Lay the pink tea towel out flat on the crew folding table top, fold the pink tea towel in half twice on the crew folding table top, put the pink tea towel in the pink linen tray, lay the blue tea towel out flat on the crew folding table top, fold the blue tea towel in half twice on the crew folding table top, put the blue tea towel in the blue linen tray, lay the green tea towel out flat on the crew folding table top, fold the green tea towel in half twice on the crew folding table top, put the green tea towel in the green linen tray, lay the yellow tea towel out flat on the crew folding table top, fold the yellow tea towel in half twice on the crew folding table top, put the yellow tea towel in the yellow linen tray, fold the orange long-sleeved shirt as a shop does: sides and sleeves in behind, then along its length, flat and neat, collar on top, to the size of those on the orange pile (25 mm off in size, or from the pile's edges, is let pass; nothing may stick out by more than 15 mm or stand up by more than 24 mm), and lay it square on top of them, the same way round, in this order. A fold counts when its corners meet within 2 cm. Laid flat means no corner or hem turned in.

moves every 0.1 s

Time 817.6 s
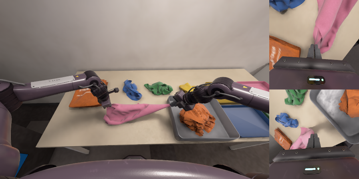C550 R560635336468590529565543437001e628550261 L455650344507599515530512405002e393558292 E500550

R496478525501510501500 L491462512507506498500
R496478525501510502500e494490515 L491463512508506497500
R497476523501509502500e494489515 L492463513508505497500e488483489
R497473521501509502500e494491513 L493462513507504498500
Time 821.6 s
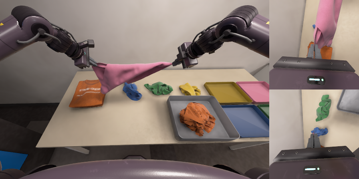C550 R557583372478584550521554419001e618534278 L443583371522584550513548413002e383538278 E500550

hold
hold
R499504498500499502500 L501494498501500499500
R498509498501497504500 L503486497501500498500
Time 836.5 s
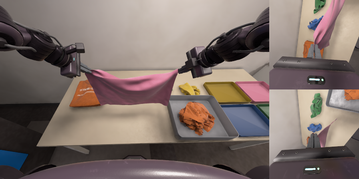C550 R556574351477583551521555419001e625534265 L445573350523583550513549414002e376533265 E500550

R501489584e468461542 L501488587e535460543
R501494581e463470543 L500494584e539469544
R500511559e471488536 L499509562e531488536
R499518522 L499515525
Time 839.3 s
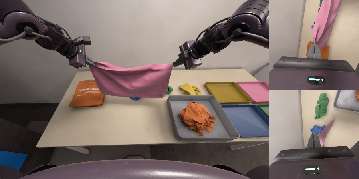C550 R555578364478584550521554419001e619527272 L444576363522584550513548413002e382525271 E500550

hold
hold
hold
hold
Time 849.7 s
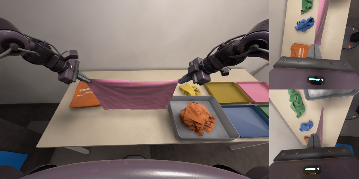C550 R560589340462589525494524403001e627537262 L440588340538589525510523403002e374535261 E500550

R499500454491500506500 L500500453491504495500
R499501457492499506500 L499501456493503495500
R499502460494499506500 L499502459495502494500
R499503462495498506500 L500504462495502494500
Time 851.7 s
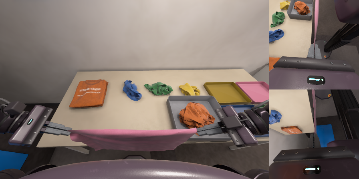C550 R560594280429571500500500400001e625559207 L440592280571571500500500400002e376559208 E500550

L499505499
hold
hold
hold
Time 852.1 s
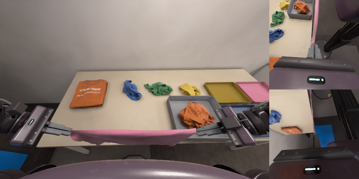C550 R560594280429571500500500400001e625559207 L440593280571571500500500400002e376559207 E500550

hold
hold
hold
hold
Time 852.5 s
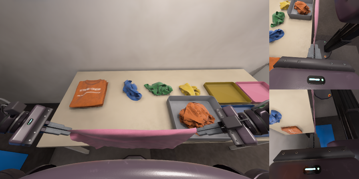C550 R560594280429571500500500400001e625559207 L440593280571571500500500400002e376559208 E500550

hold
hold
hold
hold
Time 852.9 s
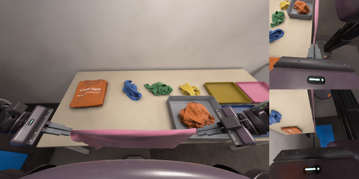C550 R560594280429571500500500400001e625559207 L440593280571571500500500400002e376559207 E500550

hold
hold
hold
hold
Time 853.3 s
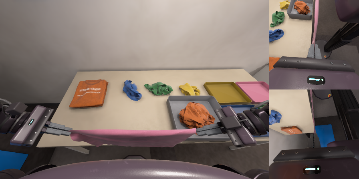C550 R560594280429571500500500400001e625559207 L440593280571571500500500400002e376559207 E500550

hold
hold
hold
hold
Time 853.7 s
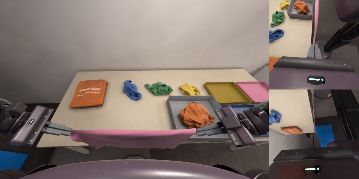C550 R560594280429571500500500400001e625559207 L440593280571571500500500400002e376559207 E500550

hold
hold
hold
hold
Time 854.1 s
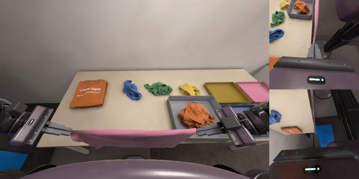C550 R560594280429571500500500400001e625559207 L440593280571571500500500400002e376559207 E500550

hold
hold
hold
hold
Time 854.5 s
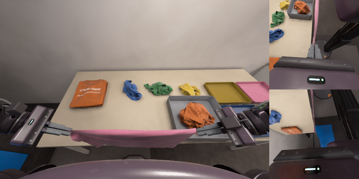C550 R560594280429571500500500400001e625559207 L440593280571571500500500400002e376559207 E500550

hold
hold
hold
hold
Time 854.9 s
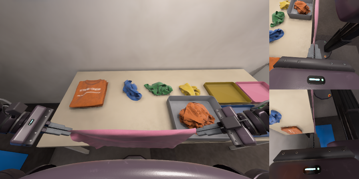C550 R560594280429571500500500400001e625559207 L440593280571571500500500400002e376559207 E500550

hold
R500503499 L499503499
R500506500e501494499 L499507499
R501512501e501489499 L499512500e501493497
R501517502e501487500 L499517500e501485495
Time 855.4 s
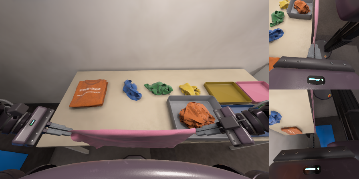C550 R560596281429571500500500400001e625556207 L440595280571570500500500400002e376558207 E500550

R500523503e501485500 L499523499e501484494
R500526502 L499525498e502486495
R500526503 L499525499500499501500e500486498
R500526505500500499500 L499525502
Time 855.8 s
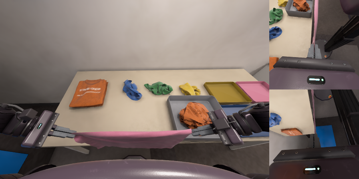C550 R559604282429571500500500400001e626552208 L440603280571571500500500400002e376551205 E500550

R501526510500500497500 L499525508500500503500
R500525515500500495500 L499524514500500505500
R501523522500500494500 L499523521500500506500
R501522526500500493500 L500522526500500507500
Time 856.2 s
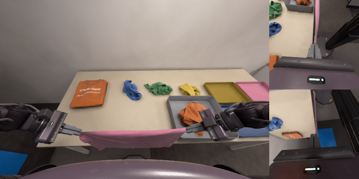C550 R559614289433575500500500400001e629550219 L440612286566575500500500400002e373550215 E500550

R501522527500501492500 L500522528501500508500
R502523526500501491500 L500522527501500508500
R501521526500500491500 L500521526500500508500
R501516527501500492500 L500518527500499508500
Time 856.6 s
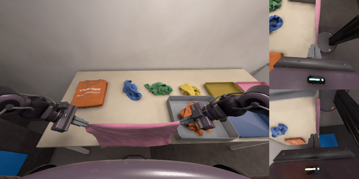C550 R560622299442581500500499400001e632551235 L440620296558581500500500400002e369550231 E500550

R501517527501500492500 L500518528501499508500
R501518526500500492500 L499518528501500508500
R500518527500500492500 L498517528500500508500
R500518528501500492500 L498517526500500508500
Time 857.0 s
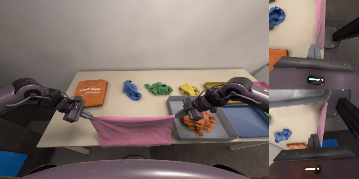C550 R560630313453588499500500400001e630552252 L440629311547588500500500400002e370552248 E500550

R501519527501501492500 L499518525500500508500
R502520524500501492500 L500520524500500508500
R502521523500500493500 L500521523501500507500
R501521523500500493500e487502532 L500522523501500507500
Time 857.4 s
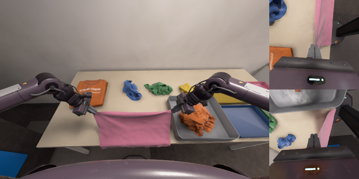C550 R560639325463593500500500400001e626555265 L440638322537593500500500400002e374555262 E500550

R501521524500500493500e485501531 L499522523500500507500e513504529
R501521525501500493500 L499522523500500507500
R501521524501500493500 L499521525501500507500
R502521523500500493500 L499523523500500507500
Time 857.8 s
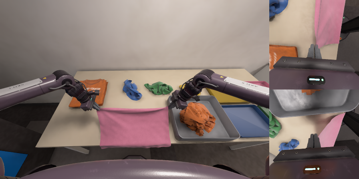C550 R560646334471596500500500400001e620555278 L440645331529596500500500400002e380556275 E500550

R502522523500500493500 L500523523500500507500
R501523523501500493500 L500522523501500507500
R501522524501500493500 L500522524501500507500
R501521523500501493500 L500522523500500506500
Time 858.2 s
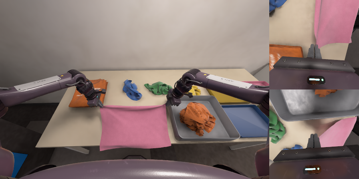C550 R560656347481598500500500400001e610559289 L440655343518598500500500400002e389560287 E500550

R501521522500501494500 L500521522500500506500
R500521521500500495500 L499521521501500505500
R500521520501500496500 L498521519501500505500
R500519519501500496500 L498520518500500504500
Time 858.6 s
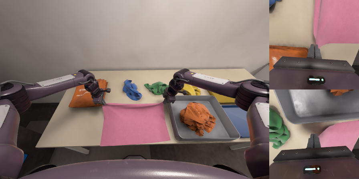C550 R560665357488599500500500400001e599563297 L440665353511599500500500400002e399564295 E500550

R501520517500500496500 L499520518500499504500
R502521517500500496500 L499521518501500504500
R502520517500500496500 L499520517501500504500
R501519515500500496500 L498519515500500504500
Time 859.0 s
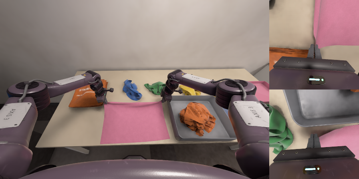C550 R560674365493600499500499400001e586568303 L440673362506600500500500400002e410568301 E500550

R501517512501500496500 L498517512500500503500
R501515508501500497500 L498514509500500503500
R502513506500500497500 L498513506
R502513504 L499513505501500502500
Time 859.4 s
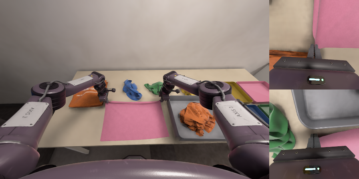C550 R560680370498600500500500400001e574573306 L440680367503600500500500400002e421573304 E500550

R501512502501500498500 L499512503501500502500
R501510501501500498500 L499510501500500502500
R502507500 L499507500
R502504499 L498506499
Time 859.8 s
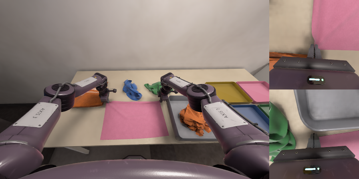C550 R559684372499600500500500400001e566578306 L440683369501600500500500400002e428576305 E500550

L498505498500500501500
R502502498 L498505498
hold
hold
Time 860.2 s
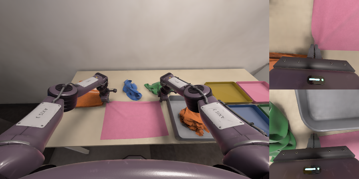C550 R560684373499600500500500400001e564578307 L441683370500600500500500400002e430577306 E500550

R501502497500500499500
hold
R502500496500498499500 L497502496
R502497495500494500500 L497499496
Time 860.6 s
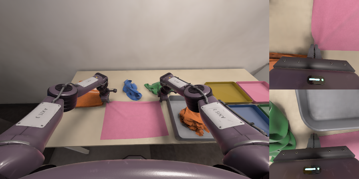C550 R559684372500600501501501400001e565578307 L441683369500600500500500400002e429576306 E500550

R501493494500489500500e512486503 L498495495
R500489493500485500500e513482503 L499490494
R500486492500483500500e516482503 L499486494
R500486490499482499500 L500486493
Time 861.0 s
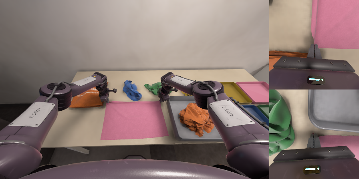C550 R559681370500600501522501402001e573572307 L440680368500600500500500400002e424574305 E500550

R500485492500481499500 L501486494
R499485493500481500500 L501486495
R499486493500481500500 L502486495
R499486493500481500500 L502486495
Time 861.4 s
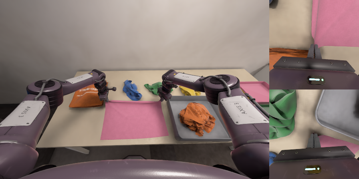C550 R559674368500600501548500413001e579565307 L441674366500600500500500400002e418570304 E500550

R499488494500482500500 L501487496
R498491495499482500500 L501490496
R499494496499481500500 L501494497
R500497497500481500500 L500497498
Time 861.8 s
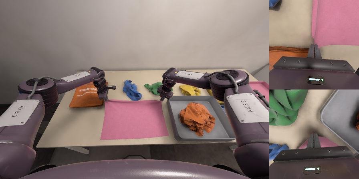C550 R558670366500600500571500430001e581560307 L442669365500600500500500400002e416567304 E500550

R500498498500482500500 L500498498
R500499498500482500500e498499501 L500498497
R500498498500481500500 Le502496502
R501498498500482500500e499500500 L500499498
